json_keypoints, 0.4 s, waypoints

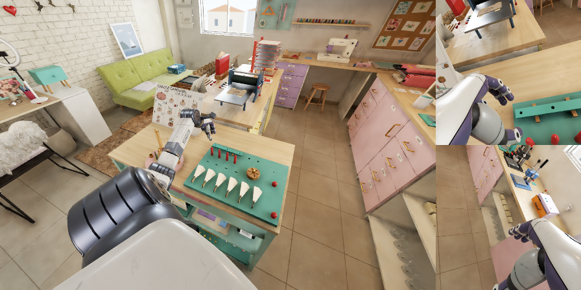R 514 -137 423, 0 0 -100, 96 -29 0, 96, tips 15 -12 123, 21 106 124, 4 106 125, -13 107 122, -28 104 102. L 531 645 147, 19 -24 -95, -77 -64 0, 46, tips 15 -17 124, 24 -77 125, 6 -77 125, -10 -40 66, -21 -39 59. Head 51 42. Camera 103 65 719, 47 58 -67, 77 -63 0
{"right": {"points": [513.9, -136.4, 542.6, 458.8, -119.4, 422.4, 569.7, -153.6, 422.8], "thumb": [15.0, -11.9, 123.1], "index": [21.1, 105.6, 124.2], "middle": [4.0, 106.2, 125.3], "ring": [-12.5, 106.7, 121.6], "little": [-28.1, 104.4, 102.2]}, "left": {"points": [507.9, 673.5, 261.4, 505.5, 624.1, 147.2, 556.2, 666.0, 147.0], "thumb": [14.6, -16.5, 124.4], "index": [23.9, -77.1, 125.1], "middle": [6.3, -77.4, 124.9], "ring": [-9.6, -40.1, 65.7], "little": [-21.1, -38.8, 59.3]}, "head": [0.886, 0.733]}

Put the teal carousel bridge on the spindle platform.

{"right": {"points": [514.1, -136.6, 542.5, 459.0, -119.5, 422.4, 569.9, -153.7, 422.7]}, "left": {"points": [590.9, 600.4, 192.7, 560.8, 586.6, 72.8, 620.5, 614.0, 72.6], "thumb": [14.7, -16.3, 124.4], "index": [23.9, -77.2, 125.0], "middle": [6.3, -77.5, 124.9], "ring": [-9.6, -39.5, 65.7], "little": [-21.5, -38.8, 58.7]}}
